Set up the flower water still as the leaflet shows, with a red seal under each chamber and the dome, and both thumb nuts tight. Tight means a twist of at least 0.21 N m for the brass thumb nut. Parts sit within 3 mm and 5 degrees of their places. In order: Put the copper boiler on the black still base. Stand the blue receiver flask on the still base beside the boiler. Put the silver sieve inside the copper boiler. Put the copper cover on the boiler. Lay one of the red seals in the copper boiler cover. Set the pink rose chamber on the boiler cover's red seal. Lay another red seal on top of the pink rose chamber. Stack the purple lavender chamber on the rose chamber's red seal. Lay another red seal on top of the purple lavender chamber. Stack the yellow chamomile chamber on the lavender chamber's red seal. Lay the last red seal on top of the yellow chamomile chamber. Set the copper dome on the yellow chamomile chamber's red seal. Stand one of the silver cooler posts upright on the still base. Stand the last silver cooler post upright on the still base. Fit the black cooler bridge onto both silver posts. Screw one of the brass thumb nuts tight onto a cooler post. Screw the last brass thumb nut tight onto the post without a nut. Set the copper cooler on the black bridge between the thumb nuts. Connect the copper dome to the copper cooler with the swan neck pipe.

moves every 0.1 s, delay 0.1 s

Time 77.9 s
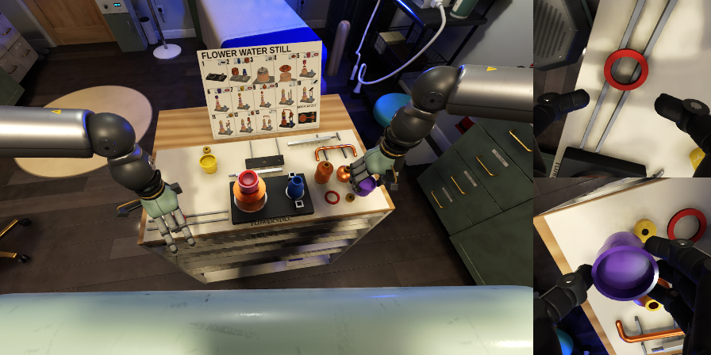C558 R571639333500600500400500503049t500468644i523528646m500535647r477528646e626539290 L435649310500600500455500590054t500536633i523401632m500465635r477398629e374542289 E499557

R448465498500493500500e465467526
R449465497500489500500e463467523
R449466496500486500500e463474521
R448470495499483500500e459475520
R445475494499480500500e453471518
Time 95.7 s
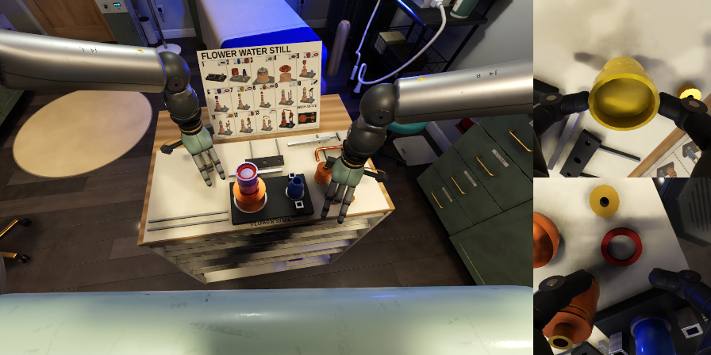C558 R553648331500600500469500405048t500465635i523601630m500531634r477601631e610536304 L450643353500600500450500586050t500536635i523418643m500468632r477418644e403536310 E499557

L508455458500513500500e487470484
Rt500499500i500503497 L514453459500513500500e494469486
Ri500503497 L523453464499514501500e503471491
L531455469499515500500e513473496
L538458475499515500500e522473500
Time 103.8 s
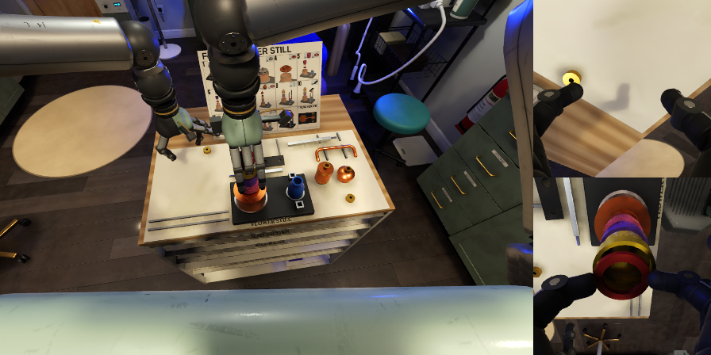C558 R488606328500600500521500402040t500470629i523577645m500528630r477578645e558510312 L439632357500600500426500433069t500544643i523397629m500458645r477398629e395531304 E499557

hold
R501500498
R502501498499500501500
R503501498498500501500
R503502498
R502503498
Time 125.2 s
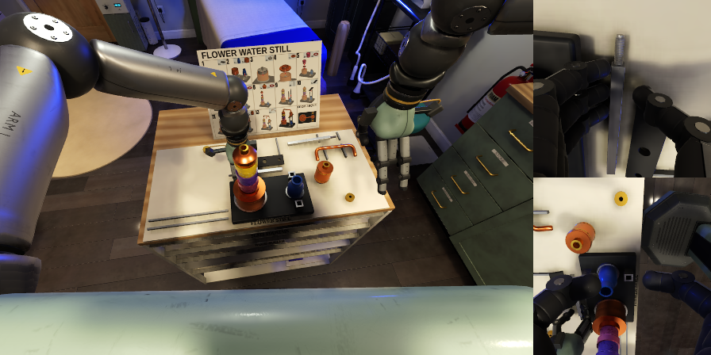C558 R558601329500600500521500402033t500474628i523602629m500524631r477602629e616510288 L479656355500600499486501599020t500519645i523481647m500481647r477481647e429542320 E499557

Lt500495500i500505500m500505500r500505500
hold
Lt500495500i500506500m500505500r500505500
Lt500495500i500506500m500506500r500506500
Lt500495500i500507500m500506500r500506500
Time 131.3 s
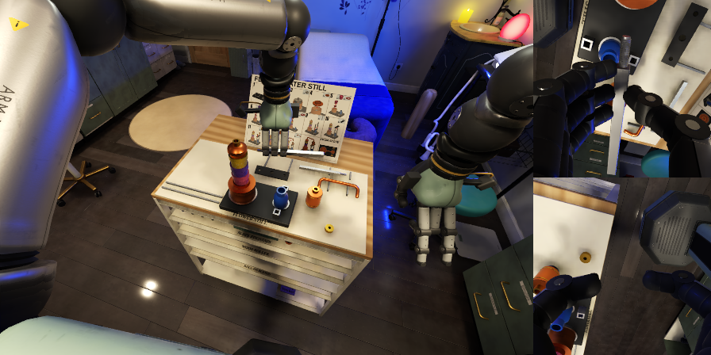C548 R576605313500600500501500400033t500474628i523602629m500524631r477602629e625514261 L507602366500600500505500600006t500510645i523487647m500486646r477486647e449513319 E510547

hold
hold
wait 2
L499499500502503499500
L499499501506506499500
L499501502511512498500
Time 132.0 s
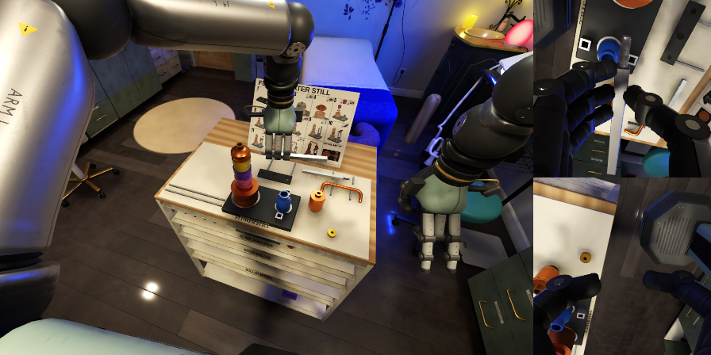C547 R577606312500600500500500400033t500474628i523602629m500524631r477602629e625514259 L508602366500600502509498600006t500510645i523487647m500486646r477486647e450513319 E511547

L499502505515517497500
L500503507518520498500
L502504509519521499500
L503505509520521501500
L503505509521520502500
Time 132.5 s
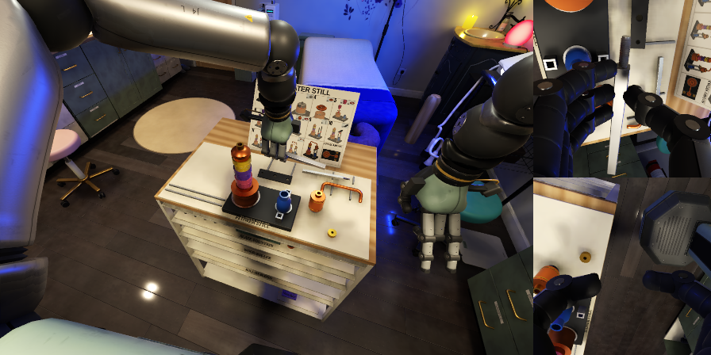C547 R577605312500600500500500400033t500474628i523602629m500524631r477602629e626514260 L509604371508595531541469586006t500510645i523487647m500486646r477486647e441511319 E511547

L503505509521519504500
L503505508521518505500
L505506508522518506500e499510506
L505506507522517507500
L505506506523516509500e505515508
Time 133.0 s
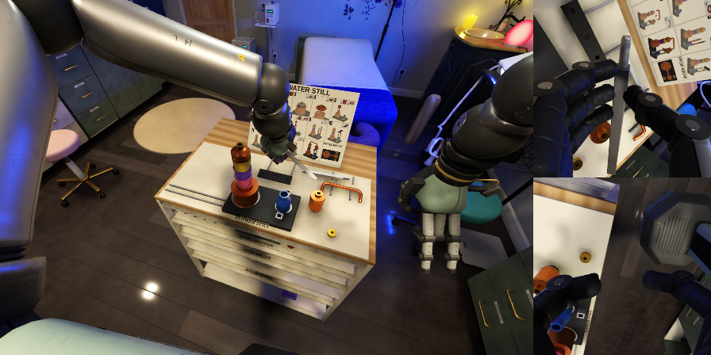C547 R577606312500600500500500400033t500474628i523602629m500524631r477602629e625514260 L512608377516577561570447548006t500510645i523487647m500486646r477486647e438512319 E511547

L505506504523515510500t500478489r500516493e505518509
L505506502523514511500e505525512
L505505501524513512500e505528512
L504506499524511512500e511527511
L503507496524510513500e516527510
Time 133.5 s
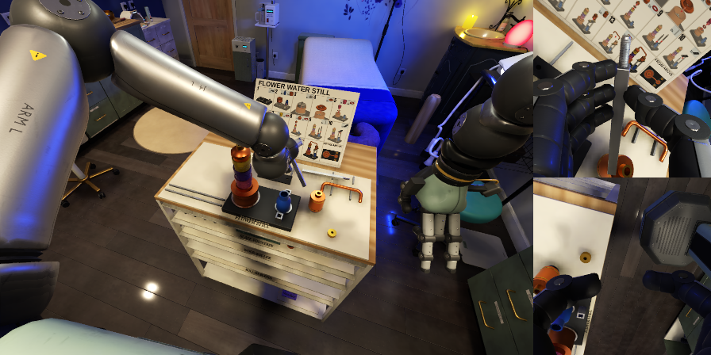C547 R577606312500600500500500400033t500474628i523602629m500524631r477602629e625514260 L516611380523546586589455500006t500510645i523487647m500487646r477486647e442525325 E511547

L503506493524508514500e518529509
L503507489524507514500e522535509
L503507485524505514500e513553510
L503507481524504514500e501568509
L501507481520502512500e494562505
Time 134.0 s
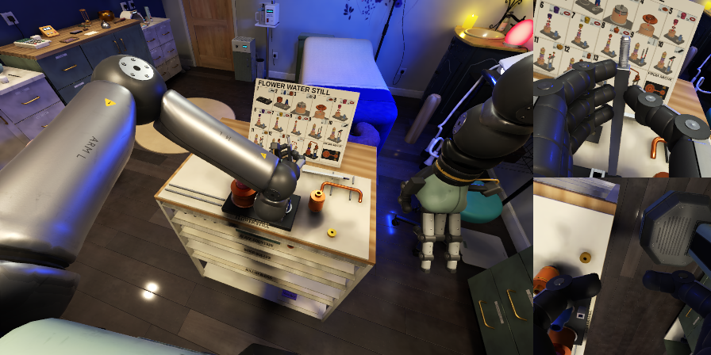C547 R577605312500600500500500400033t500474628i523602629m500524631r477602629e625514260 L518614375526516595596483477006t500510645i523487647m500487646r477486646e448541329 E511547

L499507483516501509500e498542500
L499508489510500505500e506519499
L500509495
L500505498501500500500
L500501499501500500500
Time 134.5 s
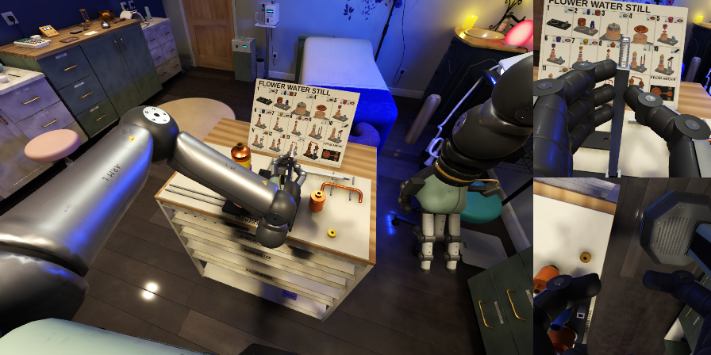C547 R577606312500600500500500400033t500474628i523602629m500524631r477602629e625514260 L519618370526500596596500474006t500510645i523487647m500487646r477487646e448562330 E511547

hold
hold
L498499499
L498500499
L498502499
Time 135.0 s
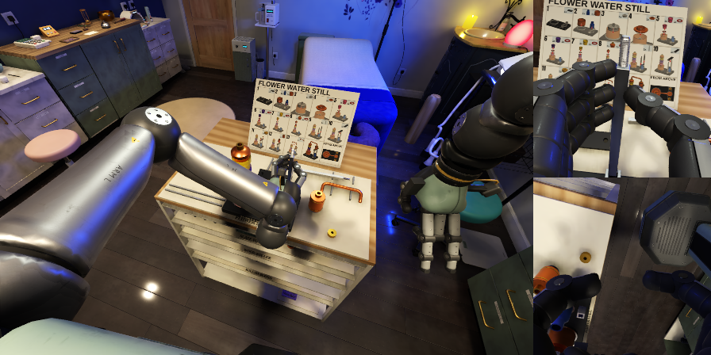C547 R577606312500600500500500400033t500474628i523602629m500524631r477602629e625514260 L519619370526500596596500474006t500510645i523487647m500487646r477487646e448562329 E511547

L498503499
L499502499
L499502499
L498503499
L499499499
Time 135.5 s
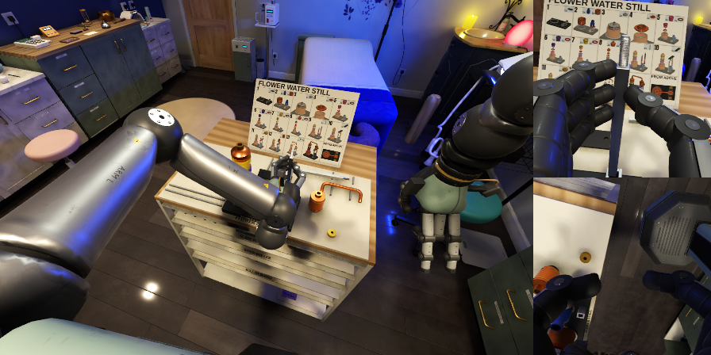C547 R577606312500600500500500400033t500474628i523602629m500524631r477602629e625514260 L518620370526499596596500474006t500510645i523487647m500487646r477487646e449562330 E511547

hold
L499499499
hold
hold
hold
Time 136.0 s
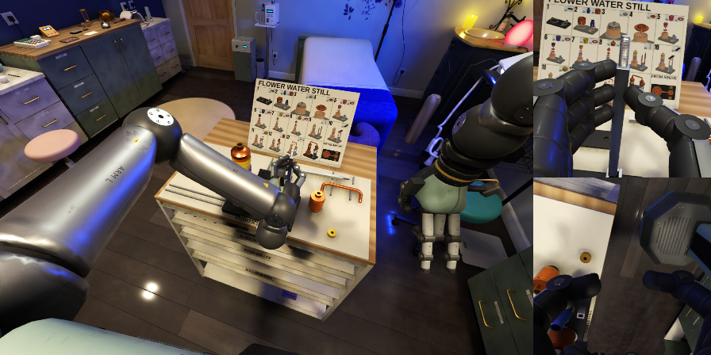C547 R577606312500600500500500400033t500474628i523602629m500524631r477602629e625514260 L518620370526500596596500474006t500510645i523487647m500487646r477487646e449562329 E511547

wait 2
L500499498
hold
L500500498
hold
L500500499
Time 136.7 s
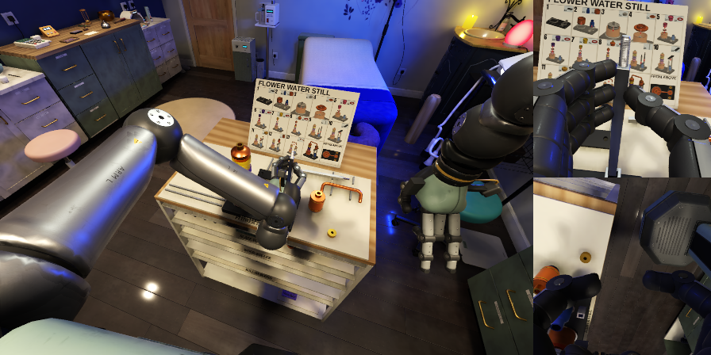C547 R577606312500600500500500400033t500474628i523602629m500524631r477602629e625514260 L519620370526500597597500474006t500510645i523487647m500487646r477486646e449563329 E511547

L499502499
L498503499
L498505499
L499499499
hold
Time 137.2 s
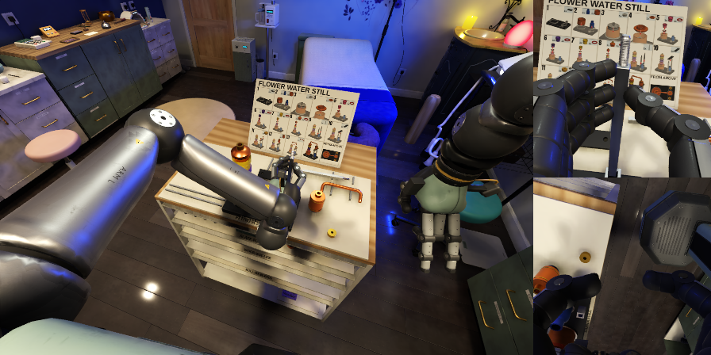C547 R577606312500600500500500400033t500474628i523602629m500524631r477602629e625515260 L519620370526500596596500474006t500510645i523487647m500487646r477487646e449563330 E511547

hold
hold
hold
hold
hold
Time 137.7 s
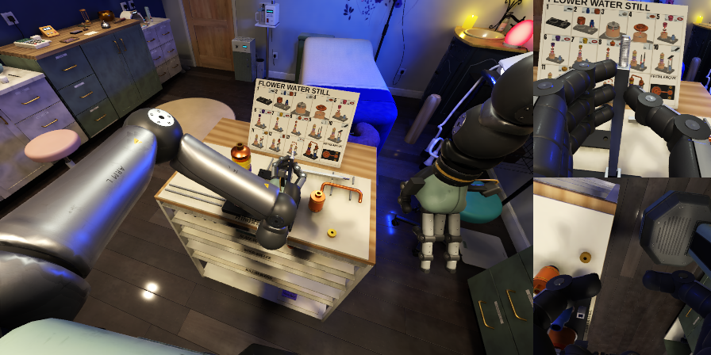C547 R577606312500600500500500400033t500474628i523602629m500524631r477602629e625514260 L519620370526500597597500474006t500510645i523487647m500487646r477487646e449562330 E511547

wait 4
L500500498
hold
L499502499
L498504499
L498506499
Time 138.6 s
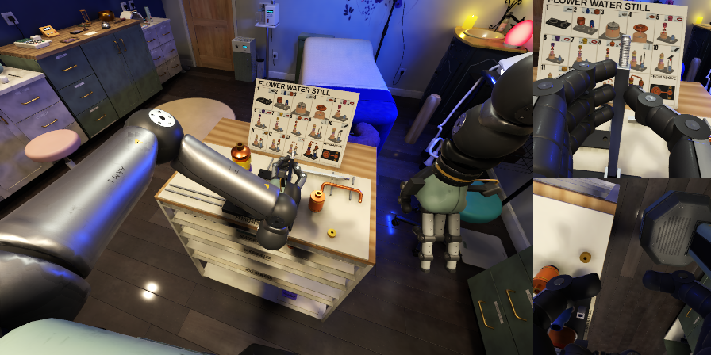C547 R577606312500600500500500400033t500474628i523602629m500524631r477602629e625514260 L519620370526499596596500474006t500510645i523487647m500487646r477487646e449563330 E511547

L499499499
hold
hold
hold
hold
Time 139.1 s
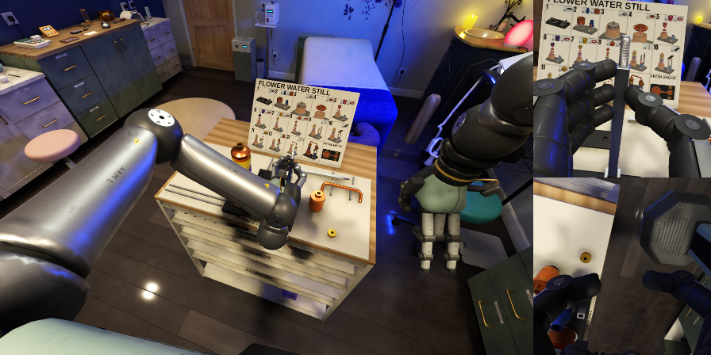C547 R577606312500600500500500400033t500474628i523602629m500524631r477602629e625514260 L519620370526500596596500474006t500511645i523487647m500487646r477487646e449563329 E511547

hold
R495503505t500497500m500503500
R491509514500501500500t500494500m500507500
R484518527500502500500t500490504m500510503
R478525538500503500500t500488509m500511508
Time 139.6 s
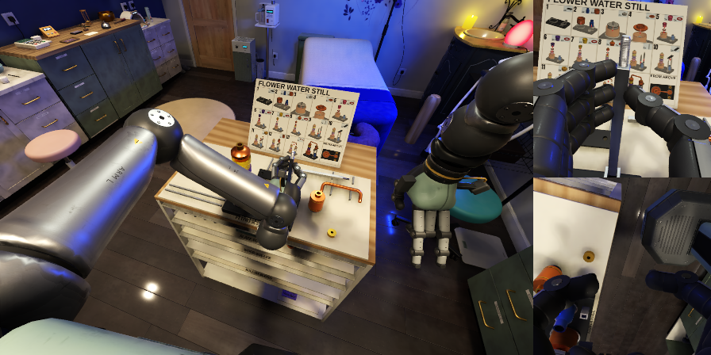C547 R575609317500600500499500400039t500471628i523602629m500528631r477602629e623515263 L519620370526500597597500474006t500511645i523487647m500487646r477487646e449563330 E511547

R475529543500504500500t500487513m500512512
R474530545501505500500t500489513m500510512
R473531546502505500500t500489509m500510508e461518542 L499499499
R473532547501505500500t500490505m500511505
R473531547501504500500t500489502m500511502
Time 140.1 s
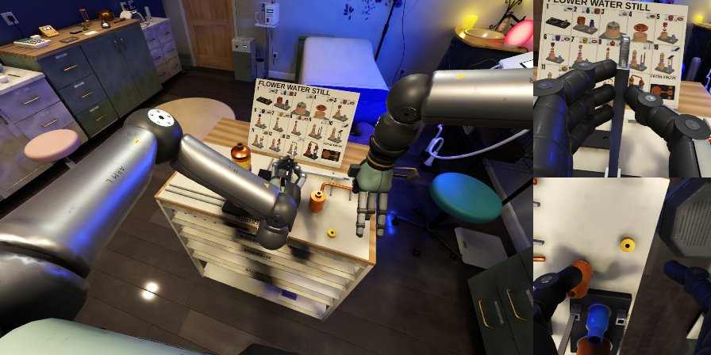C547 R560627344500600499490499400078t500452645i523602629m500547646r477602629e602525290 L519620370526500597597500474006t500511645i523487647m500487646r477487646e449562329 E511547

R474530546501504500500t500489500m500512501
R478526540502504499500t500488499m500511500
R482521533502503500500t500488499m500512500
R488513522501502500500t500487499m500512499
R494508512t500489500m500512499
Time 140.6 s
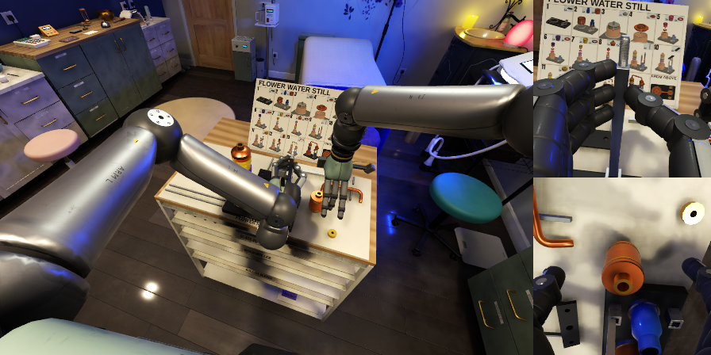C547 R550640363500600500484500401109t500437645i523602629m500563647r477602629e584536301 L519620370526500597597500474006t500511645i523487647m500487646r477487646e449562329 E511547

R498504504t500490500m500509500
R500500500m500505500
Rt500496500
hold
hold
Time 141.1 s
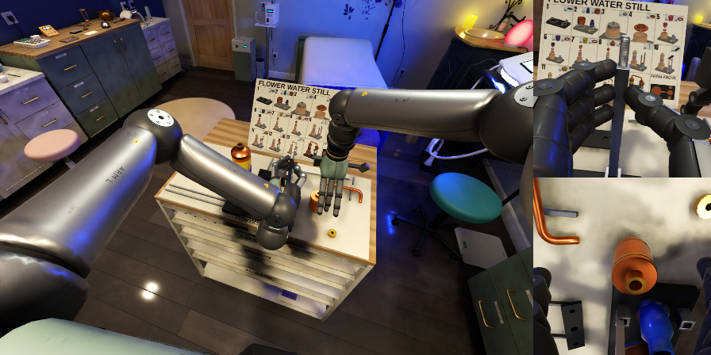C547 R549641365500600500484500401126t500425645i523602629m500574647r477602629e580538303 L519620370526500596596500474006t500511645i523487647m500487646r477487646e449563329 E511547

hold
R500499499
R501499499
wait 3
L499499498
L498499497
L498499496
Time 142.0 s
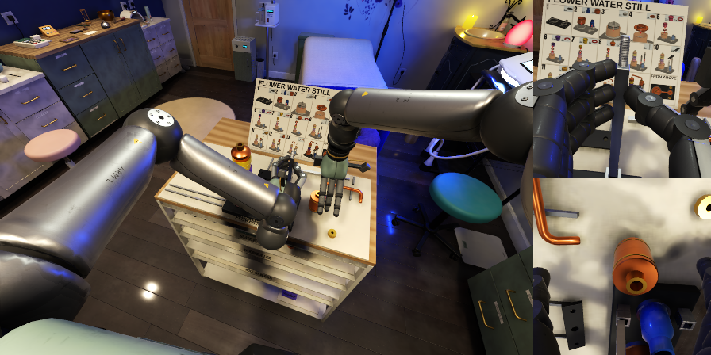C547 R549641365500600500484500401126t500424645i523602629m500574647r477602629e580538303 L519620369526500596596500474006t500511645i523487647m500487646r477487646e448563329 E511547

L498499496
L498499496
L499499497
L500500498
L501501499
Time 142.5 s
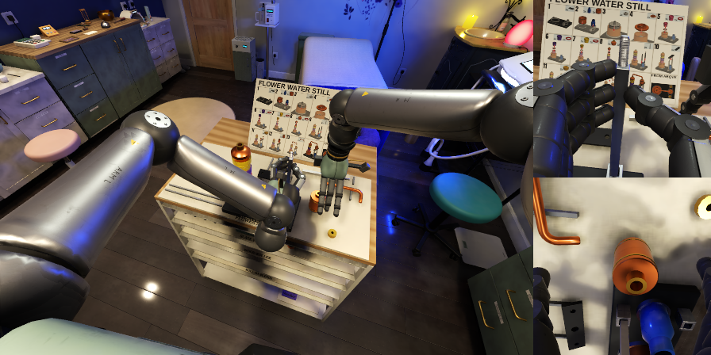C547 R549641365500600500484500401126t500424645i523602629m500574647r477602629e580538303 L518620368526500597597500474006t500511645i523487647m500487646r477487646e447563329 E511547

L500503499
L500504499
L500504499
L500503499
L499503498
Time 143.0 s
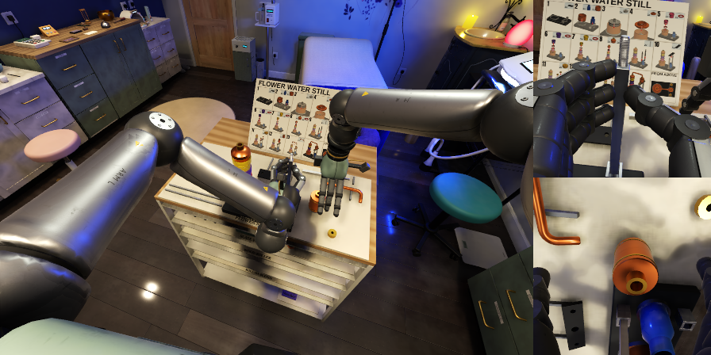C547 R549641365500600500484500401126t500424645i523602629m500574647r477602629e580538303 L518622369526500596596500474006t500511645i523487647m500487646r477487646e449564329 E511547

L499504498
L500504499
L500504499
L499504498
L499504498
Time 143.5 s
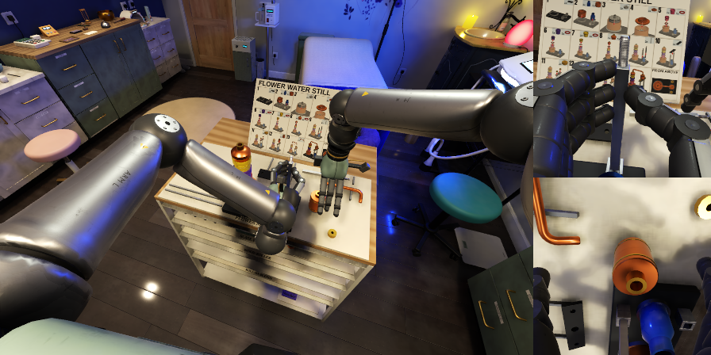C547 R549641365500600500484500401126t500424645i523602629m500574647r477602629e580538303 L518625369526500596596500474006t500511645i523487647m500487646r477487646e451565329 E511547

L499504498
L499504498
L499503498
hold
hold
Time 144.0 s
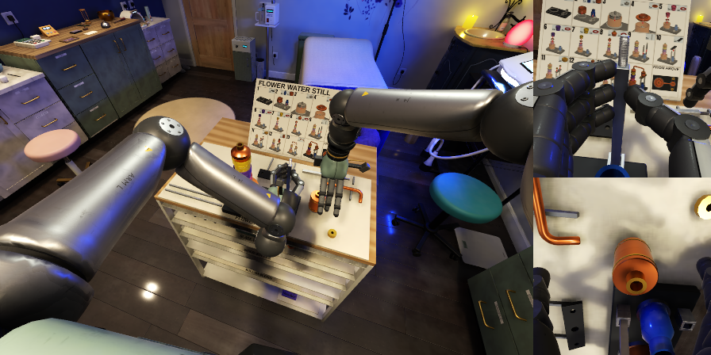C547 R549641365500600500484500401126t500424645i523602629m500574647r477602629e580538303 L518627369526499596596500474006t500511645i523487647m500487646r477487646e452566328 E511547

hold
R505497498 Lt500489495i500507497m500507497r500507497
R512493496 Lt500499500i500501500m500501500r500501500
R518489495 Lt500501500i500499500m500499500r500499500
R520488496 L500500497
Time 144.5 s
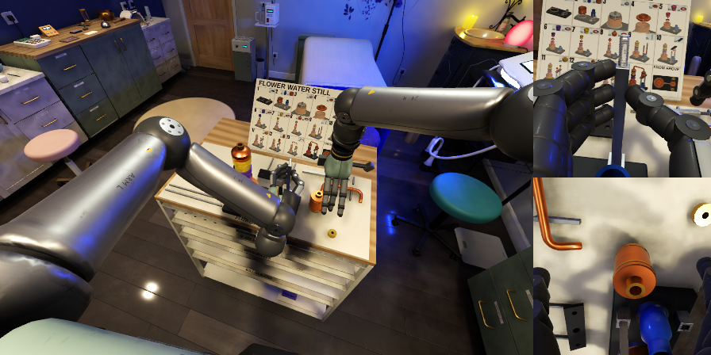C547 R553639364500600500484500401126t500424645i523602629m500574647r477602629e582537302 L518627369526499596596500474008t500512645i523486648m500486647r477486647e452566328 E511547

R517490496 L498500490t500500499i500499500m500499500r500499500
R511493497 L496500483t500500499i500499500m500499500r500499500
R505496497 L494497481t500505500i500495500m500495500r500495500
L495492482t500509500i500494499m500493500r500493500
L496478484
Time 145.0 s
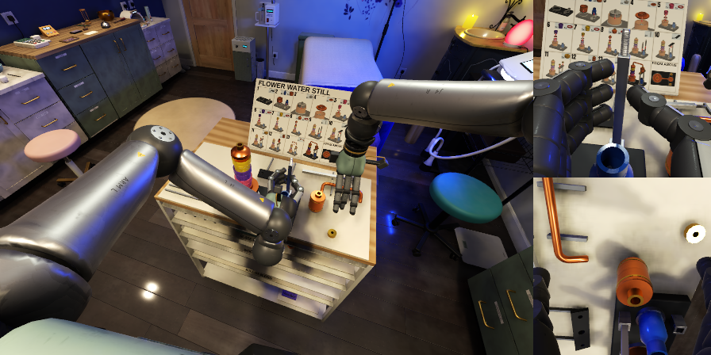C547 R559636363500600500484500401126t500424645i523602629m500574647r477602629e588534300 L516626361526500597597500474017t500516645i523482647m500482647r477482647e445571328 E511547

L498463485i500498499m500498500r500497500
L498450484r500500499
L498442483r500501500
L497440483
L496441485e473497496
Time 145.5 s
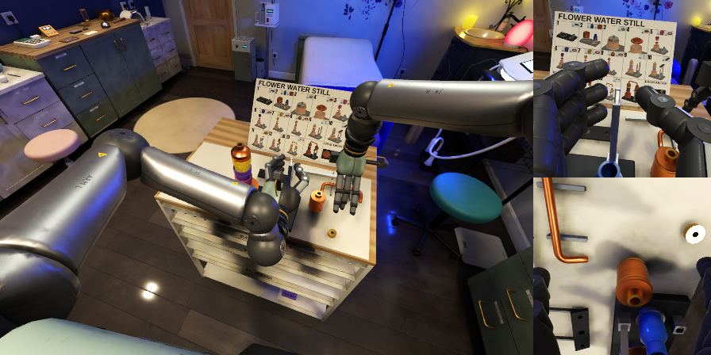C547 R559636363500600500484500401126t500424645i523602629m500574647r477602629e588534300 L515603354526500597597500474024t500521645i523480646m500480647r477480646e431572327 E511547

L496445487
L497453489
L497466491
L497478494
L498488496
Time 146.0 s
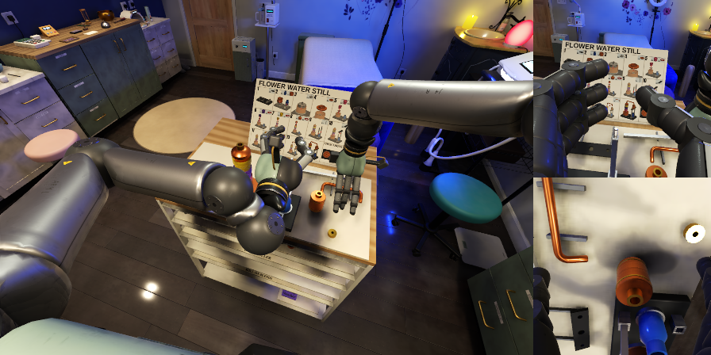C547 R559636363500600500484500401126t500424645i523602629m500574647r477602629e588534300 L513579349526500597597500474024t500521645i523480646m500480647r477480647e420575324 E511547

hold
hold
hold
hold
L501499498
R500499499 L502499498
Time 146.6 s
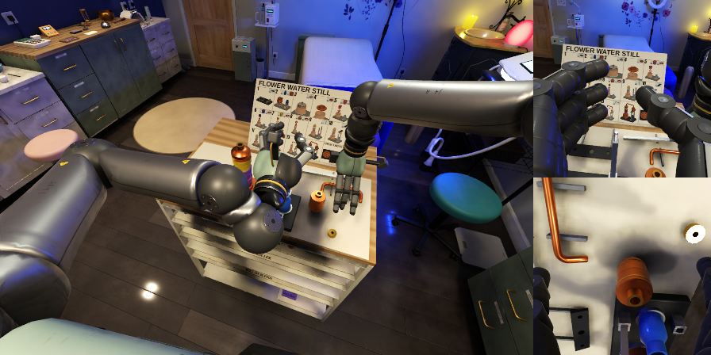C547 R559636363500600500484500401126t500424645i523602629m500574647r477602629e588534300 L512577348526500596596500474024t500521645i523480646m500480647r477480647e419575324 E511547

hold
hold
hold
B503502500
L500499498 B510506500
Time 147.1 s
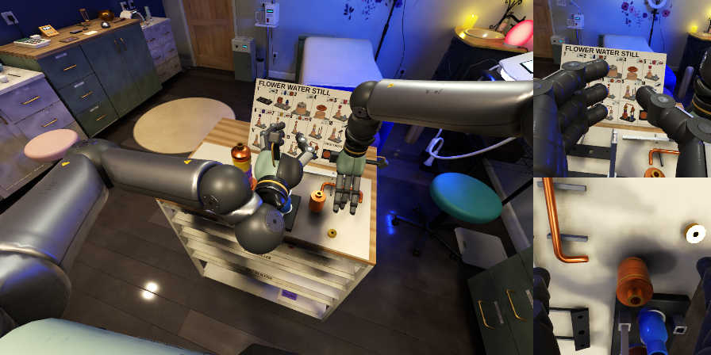C547 R559636363500600500484500401126t500424645i523602629m500574647r477602629e588534300 L513577348526500596596500474024t500521645i523480646m500480647r477480647e419575324 E511547

B520512500
B531519500
B539524500
B544527500
B546528501
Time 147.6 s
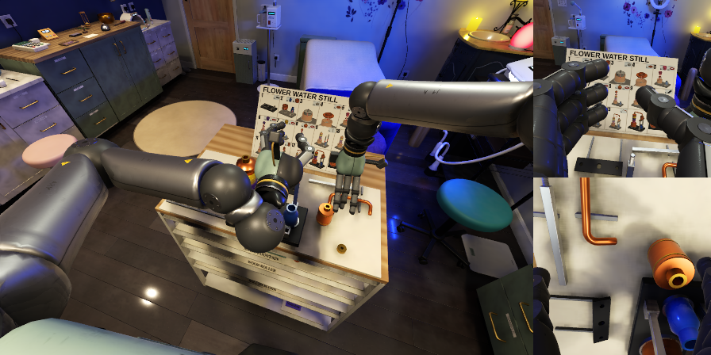C547 R559636364500600500484500401126t500424645i523602629m500574647r477602629e588535298 L513577349526500597597500474024t500521645i523480646m500480647r477480647e420575322 E511547

B546528501
B542526500
B535522500
B527516500
B517510500
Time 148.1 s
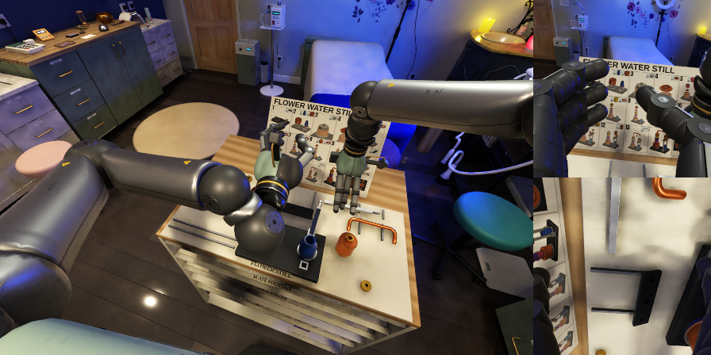C548 R559636363500600500484500401126t500424645i523602629m500574647r477602629e589534297 L513577348526500596596500474024t500521645i523480646m500480647r477480647e420575321 E511547

hold
hold
hold
hold
hold
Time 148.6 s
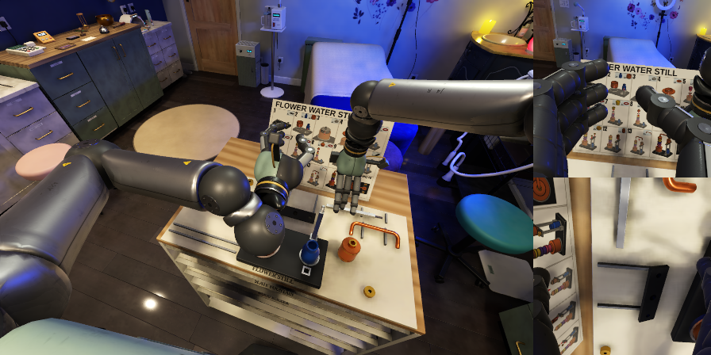C547 R559635363500600500484500401126t500424645i523602629m500574647r477602629e588534301 L513577348526500596596500474024t500521645i523480646m500480647r477480647e419575325 E511547

hold
hold
hold
hold
hold
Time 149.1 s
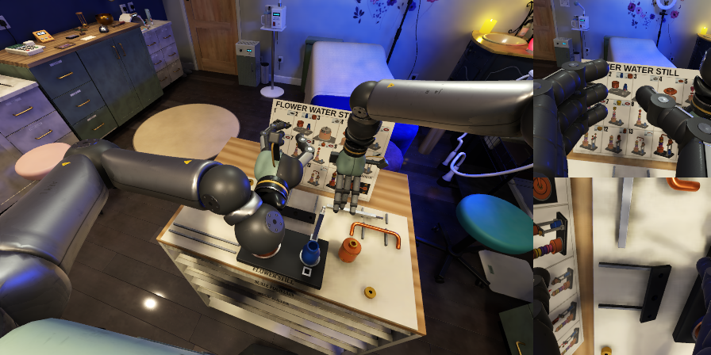C547 R559636363500600500484500401126t500424645i523602629m500574647r477602629e588534300 L513577348526500596596500474024t500521645i523480646m500480647r477480647e419575324 E511547

E498502
E487516
E473535
E465546
E471538
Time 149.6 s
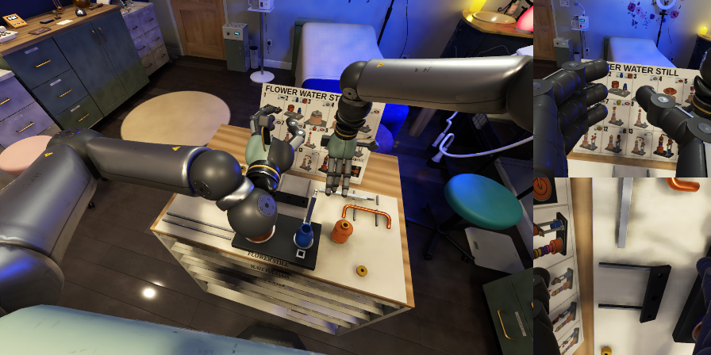C552 R550634368500600500491500400126t500424645i523602629m500574647r477602629e583533306 L505575350520500598598500480024t500521645i523480646m500480647r477480647e413573319 E507552

hold
hold
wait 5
Ri500497502r500497502
Ri500489508r500489508
Ri500480514r500480514
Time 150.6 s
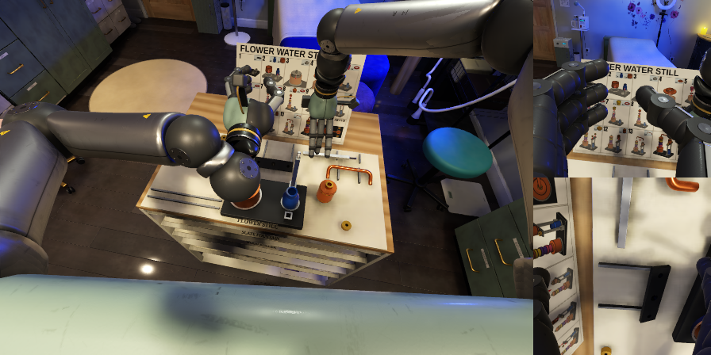C558 R539632373500600500499500400126t500424645i523602630m500574647r477602630e577530314 L495573351512500599599500488024t500521645i523480646m500480647r477480647e406571313 E503558

Ri500478514r500477514
Ri500481511r500481511
Ri500488506
hold
hold
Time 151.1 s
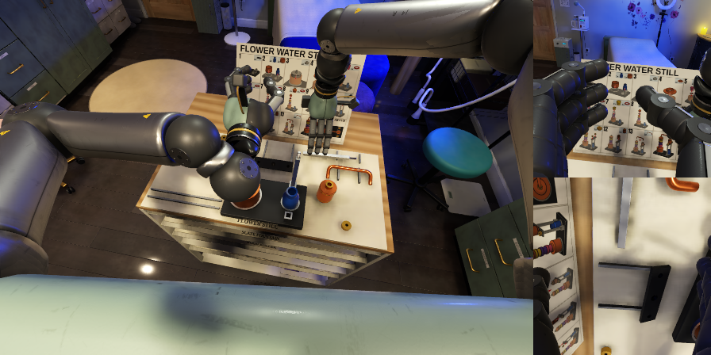C558 R539632373500600500499500400126t500424645i523577646m500574647r477576646e577530314 L495573351512500599599500488024t500521645i523480646m500480647r477480647e406571313 E503558

R507507497500502499500t500501500i500498500m500499500r500498500
R516516496500505498500t500505500i500495500m500495500r500495500
R524525494500509497500t500508500i500492500m500492500r500492500
R528530494500510496500t500510500i500490500m500490500r500490500
R523525494500508497500t500510500i500489500m500490500r500489500
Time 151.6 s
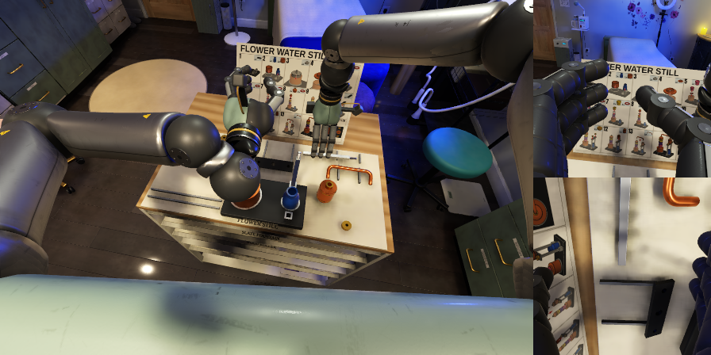C558 R545639372503600500491500400122t500429645i523570647m500569647r477569647e580534315 L495573351512500599599500488024t500521645i523480646m500480647r477480647e406571313 E503558

R516515495500506498500t500509500i500489500m500489500r500490500
R507506496t500507500i500489500m500489500r500490500
Rt500506500i500489500m500489500r500490500
Rt500506500i500489500m500489500r500490500
R500499499t500507499i500489499m500489499r500490499
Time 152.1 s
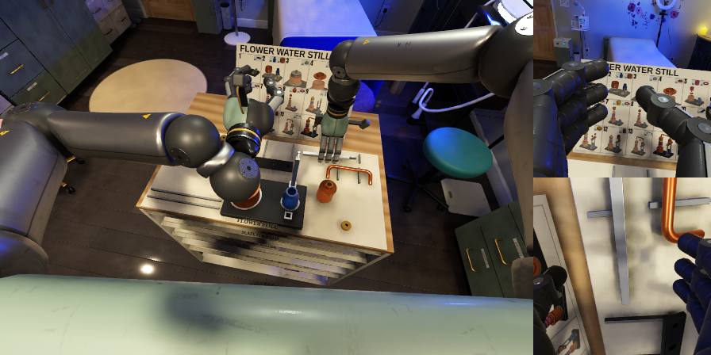C558 R552647370506600499482500402094t500441646i523553647m500553647r477554647e582539314 L495573351512500599599500488024t500521645i523480646m500480647r477480647e406571313 E503558

Rt500508499i500489500m500489500r500490500
Rt500509499i500489500m500488500r500489500
Rt500509499i500488500m500488500r500489500
Rt500510500i500488500m500488500r500488500
Rt500510500i500488500m500488500r500488500
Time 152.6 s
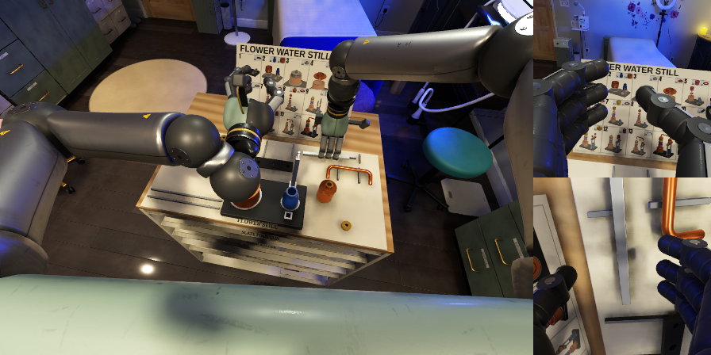C558 R552647370506600499482500402065t500452645i523535647m500535647r477537647e582539314 L495573351512500599599500488024t500521645i523480646m500480647r477480647e406571313 E503558

Rt500510500i500488500m500488500r500488500
Rt500511500i500495500m500495500r500489500
Rt500511500i500495500m500495500r500494500
Rt500512500i500497500r500496500
Rt500512500
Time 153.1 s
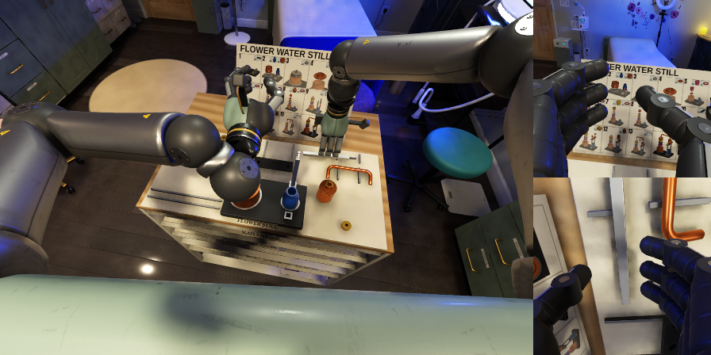C558 R552647370506600499482500402041t500465645i523524647m500523647r477523647e582539314 L495573351512500599599500488024t500521645i523480646m500480647r477480647e406571313 E503558

Rt500502500m500498500r500497500
Rt500505499i500496499m500496499r500496499
Rt500502500i500499500m500499500r500500499
Rt500501500
Rt500505499i500499500m500499500r500499500
Rt500501500i500501500m500501500r500501500
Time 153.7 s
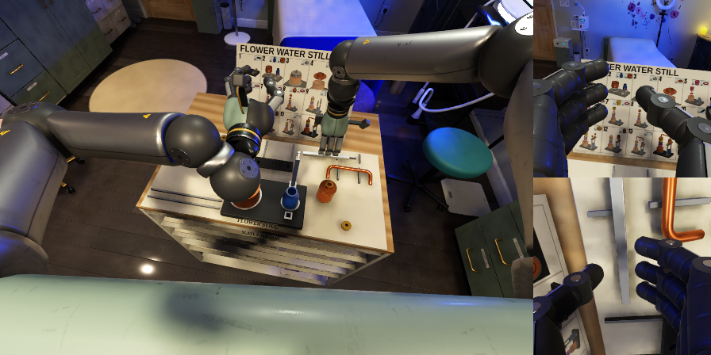C558 R552647370506600499482500402026t500475645i523520646m500519646r477520646e582539314 L495573351512500599599500488024t500521645i523480646m500480647r477480647e406571313 E503558

Lt500501500r500499500
Rt500505499i500498500m500498500r500498500 Lt500508503i500489503m500493503r500488503
Rt500510497i500495499m500495499r500495499 Lt500522505i500467505m500475505r500462504
Rt500512496i500494498m500494498r500494498 Lt500543503i500440496m500461503r500438494
Rt500510497r500495499 Lt500545499i500438487m500457498r500433482
Rt500507498 Lt500538495i500455484m500467495r500451479
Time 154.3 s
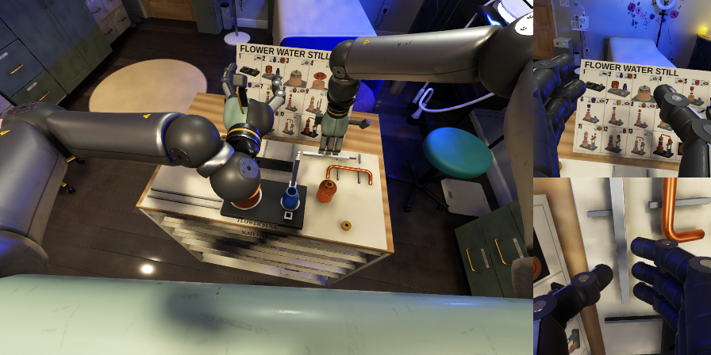C558 R552647370506600499482500402011t500486642i523515645m500515645r477515645e582539314 L495573351512500599599500488092t500554650i523428647m500445651r477425646e406571313 E503558

Rr500499500 Lt500521495
Lt500511496i500487491r500489492
Li500489491
R500500499t500490504i500505502m500505502r500506502 Lt500502499
R501506498t500488504i500507502m500507502r500507502 L503501501499501497500r500499499
